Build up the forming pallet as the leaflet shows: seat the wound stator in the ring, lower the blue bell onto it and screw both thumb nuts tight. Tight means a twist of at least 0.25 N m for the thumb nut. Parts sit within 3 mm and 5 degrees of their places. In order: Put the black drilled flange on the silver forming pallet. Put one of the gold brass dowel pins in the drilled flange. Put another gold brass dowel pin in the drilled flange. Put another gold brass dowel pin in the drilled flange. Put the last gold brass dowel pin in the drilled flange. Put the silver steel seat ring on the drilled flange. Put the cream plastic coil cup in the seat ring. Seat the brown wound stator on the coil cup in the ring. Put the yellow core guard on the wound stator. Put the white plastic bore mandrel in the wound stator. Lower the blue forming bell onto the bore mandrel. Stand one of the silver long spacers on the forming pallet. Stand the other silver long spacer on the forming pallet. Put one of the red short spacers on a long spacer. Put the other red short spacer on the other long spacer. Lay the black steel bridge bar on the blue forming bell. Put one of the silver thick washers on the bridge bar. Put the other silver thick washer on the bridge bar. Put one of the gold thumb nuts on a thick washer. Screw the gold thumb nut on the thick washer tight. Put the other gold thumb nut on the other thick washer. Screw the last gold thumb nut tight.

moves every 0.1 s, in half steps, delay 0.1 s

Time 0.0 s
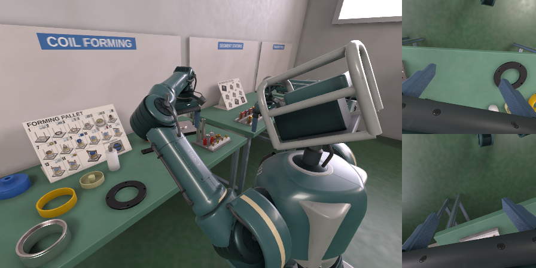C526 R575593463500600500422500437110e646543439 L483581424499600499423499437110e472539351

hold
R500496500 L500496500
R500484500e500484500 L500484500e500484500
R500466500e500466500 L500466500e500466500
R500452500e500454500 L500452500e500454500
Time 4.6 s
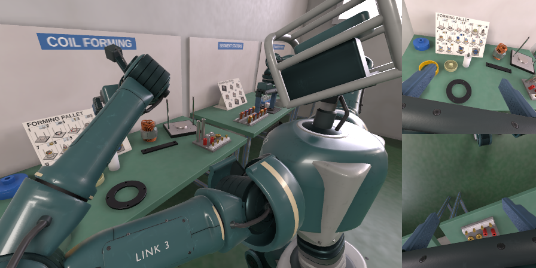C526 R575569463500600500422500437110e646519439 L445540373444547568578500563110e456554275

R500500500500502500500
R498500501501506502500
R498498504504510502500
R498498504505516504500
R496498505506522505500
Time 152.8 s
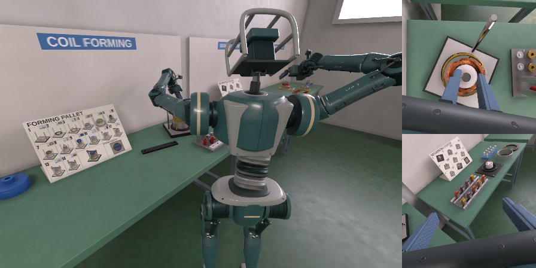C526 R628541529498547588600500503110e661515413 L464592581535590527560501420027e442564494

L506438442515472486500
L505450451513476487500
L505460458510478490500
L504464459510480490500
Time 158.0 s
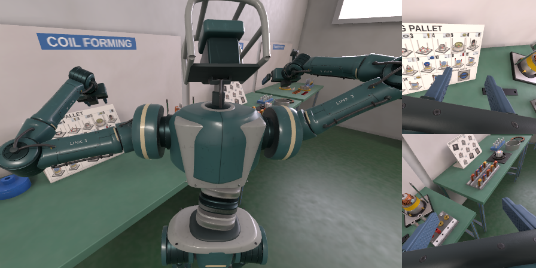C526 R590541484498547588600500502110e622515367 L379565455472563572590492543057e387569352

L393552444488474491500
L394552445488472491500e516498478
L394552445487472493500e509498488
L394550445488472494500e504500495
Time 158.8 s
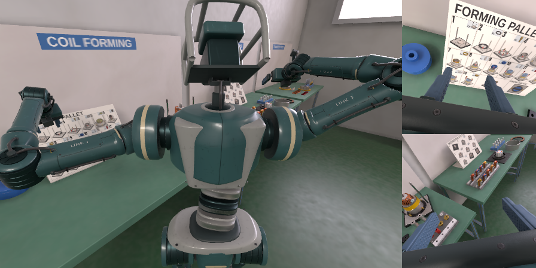C526 R590541484498547588600500502110e622516367 L334586432456577546565492575057e392568344

L397554445489474493500e481496527
L400560449489474493500e478498534
L404566451489476493500e477498538
L413576456491478495500e477504543
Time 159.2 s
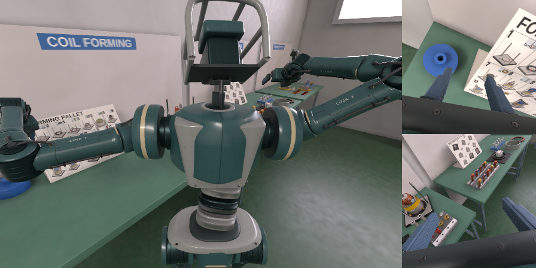C526 R590541484498547588600500502110e622516367 L312599420454583531550496587057e388567349

L424586460492482496500e479508542
L444590473493486498500e482512539
L464586483497490500500
L481566495
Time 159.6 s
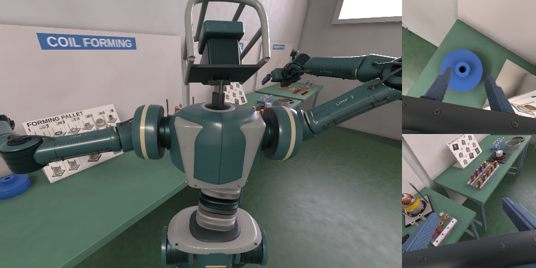C526 R590541484498547588600500502110e622516367 L296616411454587519538500593057e384569358

L493546498500498500500
L500522503
hold
hold
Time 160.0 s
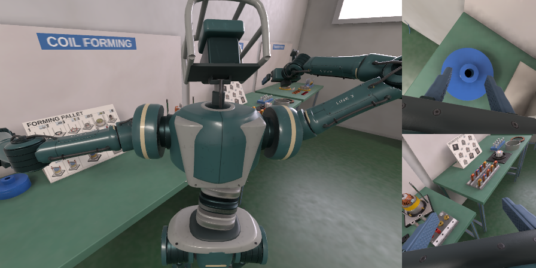C526 R590541484498547588600500502110e622515367 L294627410453587518536500593057e383570361

hold
L492514506
L485530509
L486544508
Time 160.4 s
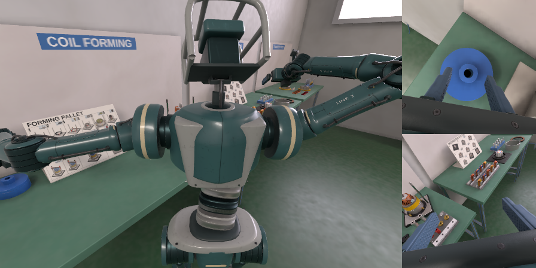C526 R590541484498547588600500502110e622515367 L293628410453587518536500593057e382570362

L491548505
L496538501
L498524501
L500512500
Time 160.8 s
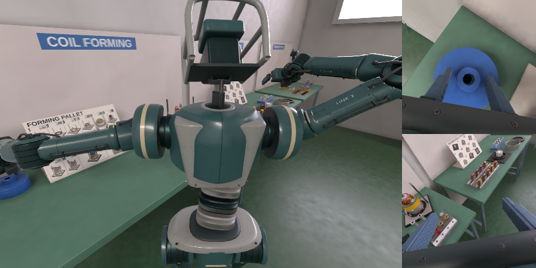C526 R590541484498547588600500502110e622515367 L291637411453587518536500593057e381572366

hold
hold
L500500500498500501460
L502500499498500501460
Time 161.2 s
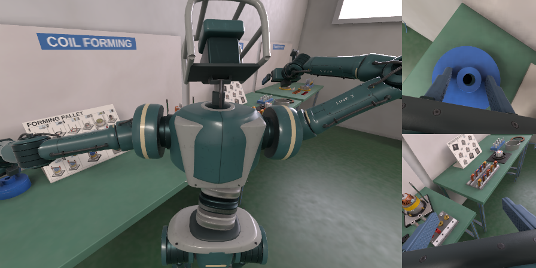C526 R590541484498547588600500502110e622515367 L291638411453587518536500593057e381572367

L500500500500500500460
L499500498500500500460
L500500500500500500490e502508499
L500500500500500500490
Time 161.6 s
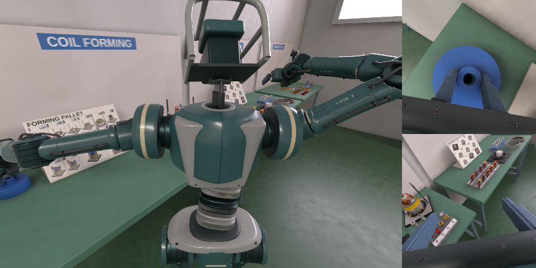C526 R590541484498547588600500502110e622515367 L291638411453587517536501593039e381572367

L500500500500500500490
hold
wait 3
L500486500
L500470500
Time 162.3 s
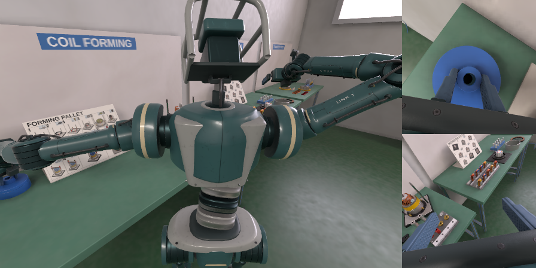C526 R590541484498547588600500502110e622515367 L291638411453587517536501593039e381573367

L500446503
L503428500
L503420500
L501422502
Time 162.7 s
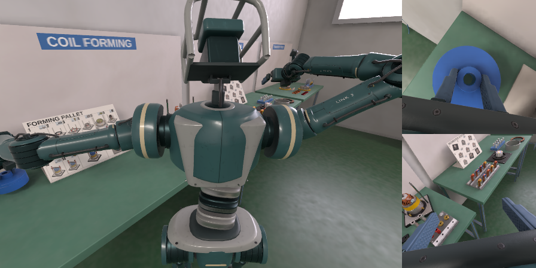C526 R589541484498547588600500502110e622515367 L291629411453587517536501593039e381571365

L500424503e500494497
Re500508500 L500424500
L502422499503500500500
L503422500
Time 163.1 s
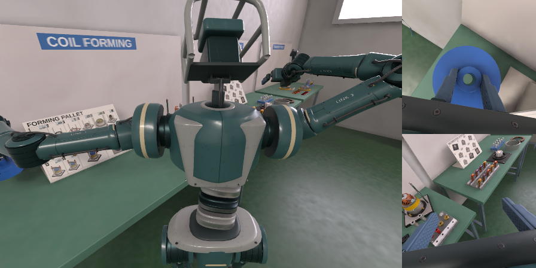C526 R589541484498547588600500502110e622515367 L291613411453587517536501593039e382569364

L501422502
L501424502
L501424502
L501424502
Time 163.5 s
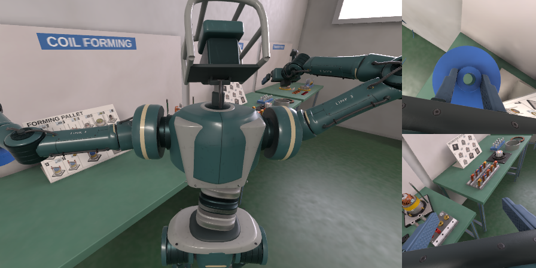C526 R589541484498547588600500502110e622515367 L291598411454587517536500593039e381566365

L501424502
L501422502500502500500
L500422500
L501426502
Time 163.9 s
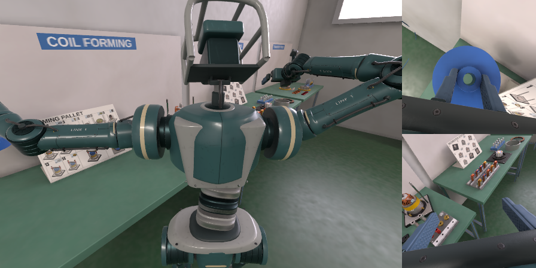C526 R589541484498547588600500502110e622515367 L291582411454587517536500593039e379562371

L501442502e493496540
L501458502
L498466501
L500466500
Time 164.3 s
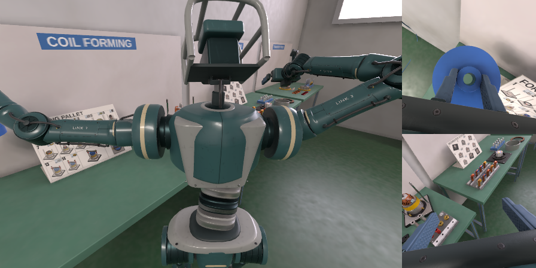C526 R589541484498547588600500502110e622515367 L291570412454587518536500593039e378560379

L502468499
L502472499
L500474497
L502472499
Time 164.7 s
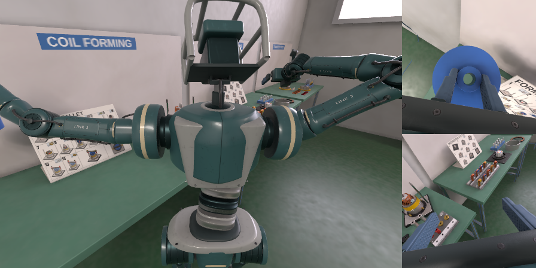C526 R589541484498547588600500502110e622515367 L291565412454587517536501593039e377557384

L503478500
hold
hold
hold
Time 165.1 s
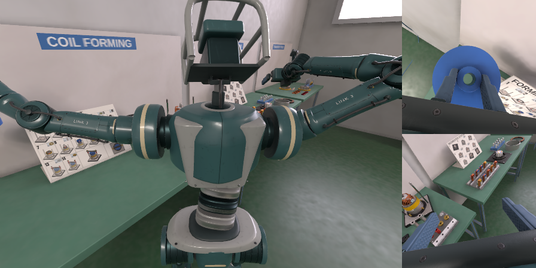C526 R589541484498547588600500502110e622515367 L291561412453587517536501593039e378553383

B501499500
B506495500
B512490500
B518484500
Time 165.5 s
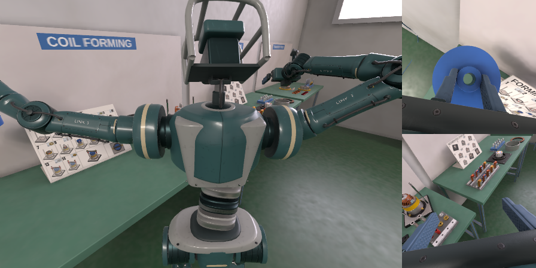C526 R590541485498547588600500502110e623515368 L292562413454587518536500593039e379553384

B524479500
B530474500
B534470500
B537467500
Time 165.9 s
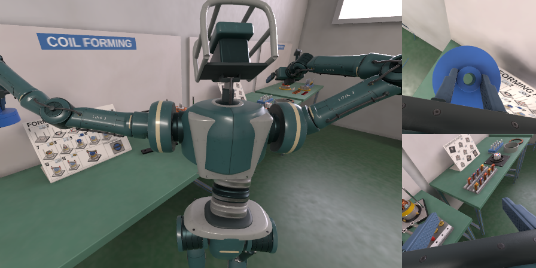C526 R600541496498547588600500502110e631515378 L301561424454587518536500593039e387553394

B540465500
B542464500
B543463501
B543463501
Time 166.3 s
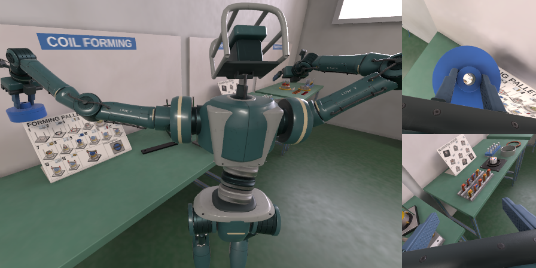C526 R614541514498547588600500502110e645515395 L316561442453587518536500593039e401553411

B542464500
B540466500
B536468500
B533471500
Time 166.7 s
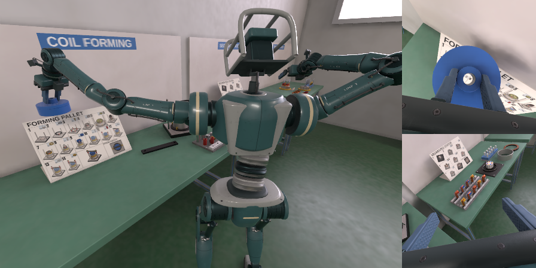C526 R629541532498547588600500503110e660515413 L331561459453587517536501593039e416553429

B528475500
B523480500
B517485500
L500496497 B511490500
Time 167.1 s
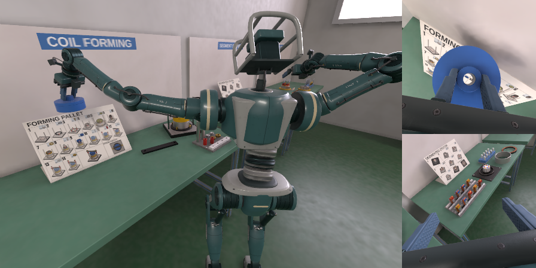C526 R639541544498547588600500503110e671515426 L341561471453587517536501593039e427553441

hold
hold
hold
hold
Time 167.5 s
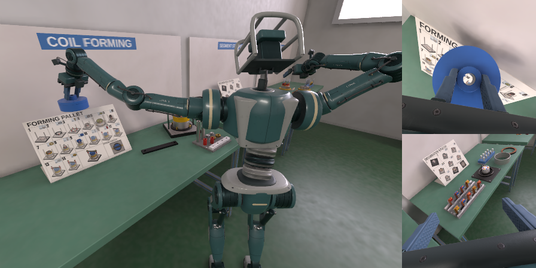C526 R640541545498547588600500503110e673515428 L342561473453587517536500593039e429553444

hold
L509482508
L517472522500502500500
L535468546500506500500
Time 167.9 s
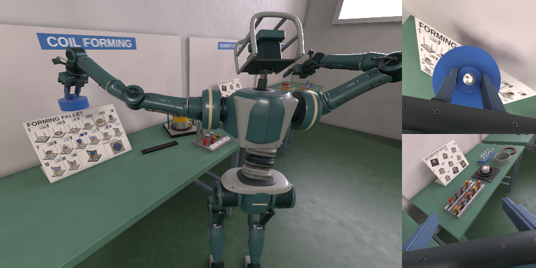C526 R640541545498547588600500503110e673515428 L343560474454587517536500593039e429552444

L552474571501510502500
L565482591501512502500
L574486602500514500500
L579490606500514500500
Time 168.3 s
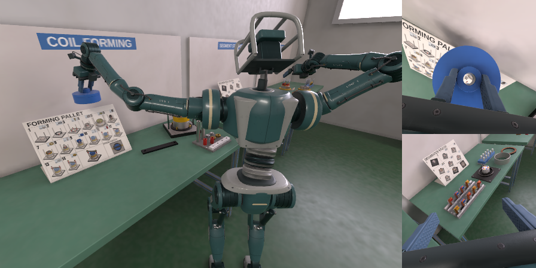C526 R640541545498547588600500503110e673515428 L354556490454587521542501591039e429554446

L579494606500514500500
L578496607500514500500
L579496606501514502500
L584494602503514500500
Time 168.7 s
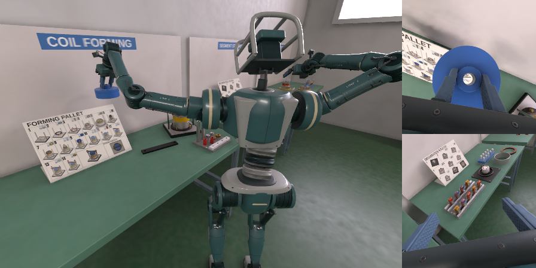C526 R640541545498547588600500502110e673515428 L370555512457587524551501586039e429552448

L587492597503514500500
L595492591500514500500
L603492585500514500500
L609492575503514500500e511468524
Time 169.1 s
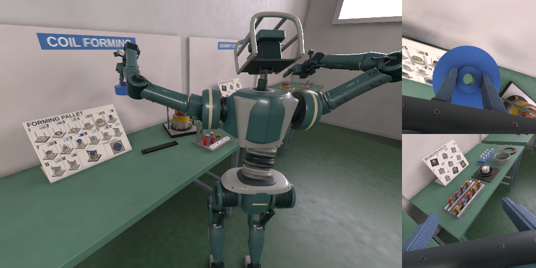C526 R640541545498547588600500502110e673515428 L389556532460587529560501580039e431542451

L613492564503514500500
L618494555503516500500
L624492546502516499500
L627492536500514500500
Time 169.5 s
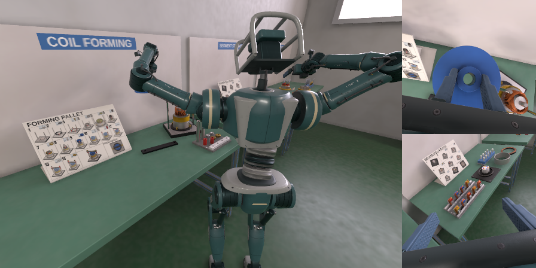C526 R640541545498547588600500502110e673515428 L413556546463587534568500573039e434535456

L628492532501512502500
L629494529503514500500
L629496529502514499500e528462529
L628506528502514499500
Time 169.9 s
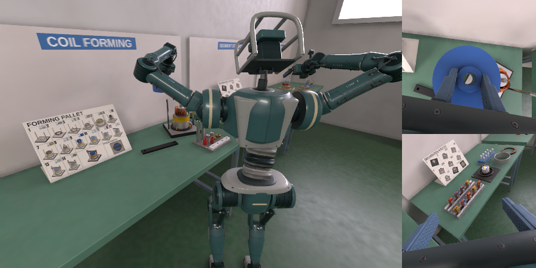C526 R640541545498547588600500502110e673515428 L440556552466587537575501566039e439526460

L625520527502512499500
L612544524501512502500
L597564521501510502500
L568582516502508499500
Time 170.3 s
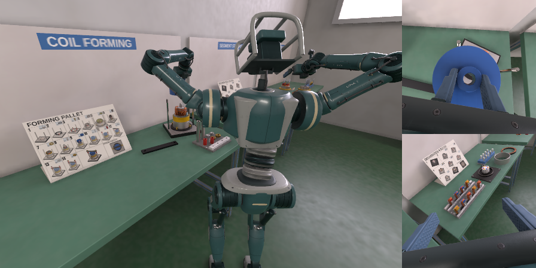C526 R641541545498547588600500502110e673515428 L465564558469587540580501560039e446519468

L541582511e502512532
L519566505
L507542502
L502518499
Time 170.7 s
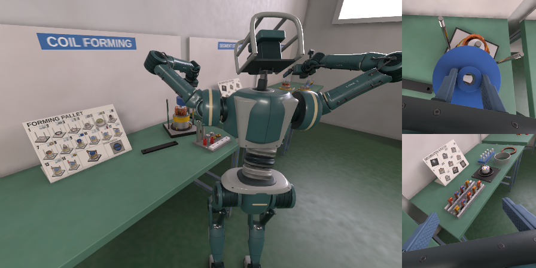C526 R640541545498547588600500503110e673515428 L473580560471587541582500558039e447520475

hold
hold
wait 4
L500494500
hold
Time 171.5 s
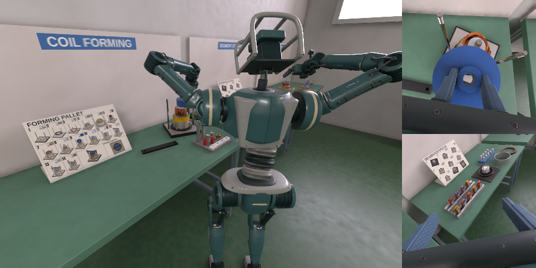C526 R640541545498547588600500503110e673515428 L473582559471587541582500558039e447520475

hold
hold
L494498512
L485498529
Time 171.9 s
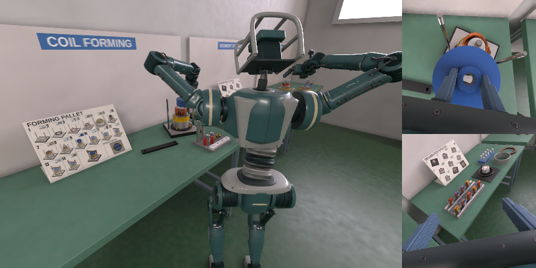C526 R640541545498547588600500503110e673515428 L473581560471587541582500558039e447520475

L478500547
L476500554
L474500558500500503500
L473500556
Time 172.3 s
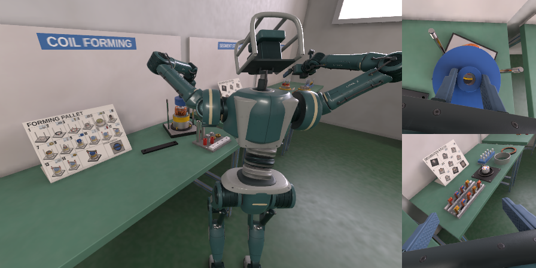C526 R640541545498547588600500503110e673515428 L468582570471587540582500558039e449521481

L476500554
L478502547
L486510531
L494522512
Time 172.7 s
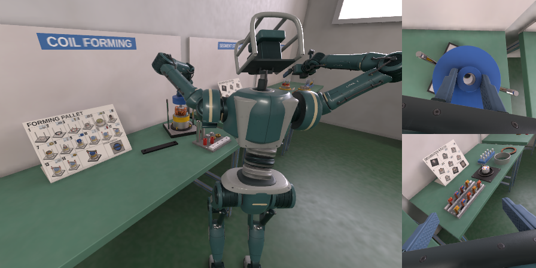C526 R640541545498547588600500503110e673515428 L462584581471587540582501558039e453522488

L498532501
L500534500e493516508
L502528499
L502518499
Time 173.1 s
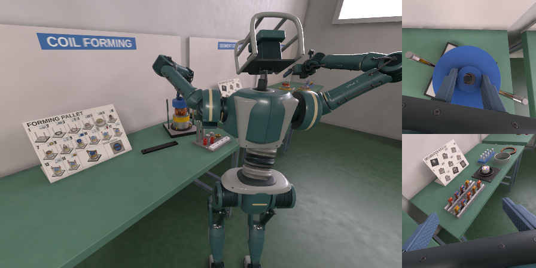C526 R640541545498547588600500503110e673515428 L462591582471587540582501558039e453525491

L500512497
L500510497
L502508499
L502508499
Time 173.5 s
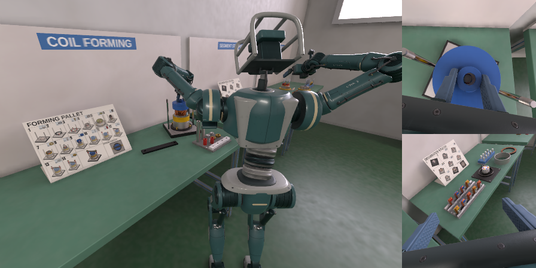C526 R640541545498547588600500503110e673515428 L462595582471587540582501557039e452526492

L502510499
L500510500
hold
L502498499
